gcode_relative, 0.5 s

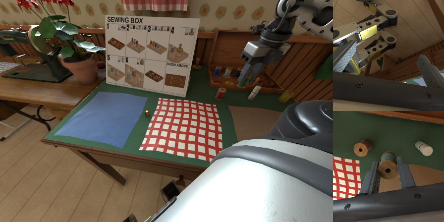R 243 -510 888, 7 -3 -100, -41 -91 0, 30. L 191 334 893, -8 -36 -93, 97 -23 0, 110. Base. Head -35 46. Camera 106 -46 1105, 57 -40 -72, -57 -82 0

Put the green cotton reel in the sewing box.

T1 G91 G1 X26.0 Y-83.8 Z-6.1 A0.3 B-0.2 C-13.3 S25.6
